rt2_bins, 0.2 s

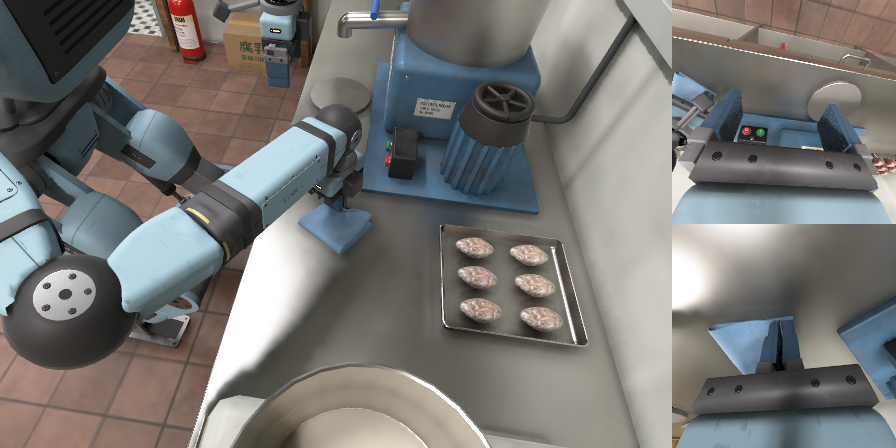R 585 -148 21, 3 4 -100, 51 86 5, 3. L 457 38 174, 0 0 -100, 0 100 0, 94. Camera 625 -619 576, -5 60 -80, 99 14 5

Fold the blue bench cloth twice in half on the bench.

0 129 130 127 128 128 128 222 128 128 128 128 128 128 0
